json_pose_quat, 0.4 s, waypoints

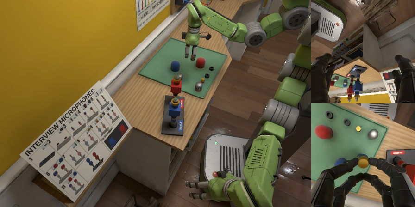R 442 -162 209, 0 -1 -100, -8 100 -1, 16, tips 18 -15 146, 18 17 146, -18 5 145, -18 -5 145. L 305 503 179, 26 -43 -87, 85 52 0, 126, tips 18 74 147, 18 -74 147, -18 -74 147, -18 74 147. Base. Camera 435 830 946, 12 -64 -76, -98 -20 0
{"right": {"position": [0.442, -0.162, 0.209], "rotation": [0.002, 0.042, -0.999, 0.004], "gripper": 0.016, "thumb": [0.018, -0.015, 0.146], "index": [0.018, 0.017, 0.146], "middle": [-0.018, 0.005, 0.145], "ring": [-0.018, -0.005, 0.145]}, "left": {"position": [0.305, 0.503, 0.179], "rotation": [0.227, 0.471, 0.843, -0.126], "gripper": 0.126, "thumb": [0.018, 0.074, 0.147], "index": [0.018, -0.074, 0.147], "middle": [-0.018, -0.074, 0.147], "ring": [-0.018, 0.074, 0.147]}, "base": [0.000, 0.000, 0.000]}

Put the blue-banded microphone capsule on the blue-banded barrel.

{"right": {"position": [0.476, -0.019, 0.265], "rotation": [0.001, 0.042, -0.999, 0.000], "gripper": 0.001, "thumb": [0.018, 0.005, 0.137], "index": [0.018, -0.011, 0.132], "middle": [-0.018, -0.021, 0.130], "ring": [-0.018, 0.021, 0.129]}, "left": {"position": [0.305, 0.502, 0.179]}}
